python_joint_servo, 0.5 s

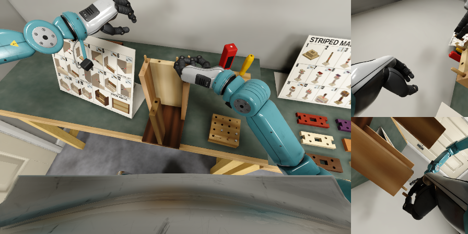R joints 15 22 -31 125 32 -33 -88, 487 -39 1103, 98 16 -9, -16 99 3, 0, tips 18 39 106, 19 56 107, 6 45 64. L joints 87 58 -97 106 -70 -7 138, 575 143 1149, 64 -42 -65, -33 62 -72, 21, tips 15 -29 124, 21 -65 126, 4 -65 126. Torso joints 391. Base. Head 0 62. Camera 106 0 1428, 47 0 -88, 0 -100 0
right.servo_j([0.258, 0.386, -0.538, 2.187, 0.555, -0.584, -1.539])
right.gripper.move(0.000)
right.move_thumb(0.018, 0.039, 0.106)
right.move_index(0.019, 0.056, 0.107)
right.move_middle(0.006, 0.045, 0.064)
left.servo_j([1.516, 1.021, -1.693, 1.845, -1.223, -0.126, 2.415])
left.gripper.move(0.021)
left.move_thumb(0.015, -0.029, 0.124)
left.move_index(0.021, -0.065, 0.126)
left.move_middle(0.004, -0.065, 0.126)
torso.move(0.391)
base.move(0.000, 0.000, 0.000)
head.move(0.000, 1.084)

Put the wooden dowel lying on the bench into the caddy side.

right.servo_j([0.270, 0.360, -0.528, 2.202, 0.545, -0.717, -1.521])
right.move_thumb(0.018, 0.041, 0.105)
right.move_index(0.019, 0.054, 0.106)
right.move_middle(0.006, 0.044, 0.065)
left.servo_j([1.511, 1.020, -1.690, 1.844, -1.227, -0.125, 2.418])
base.move(0.000, 0.000, 0.001)
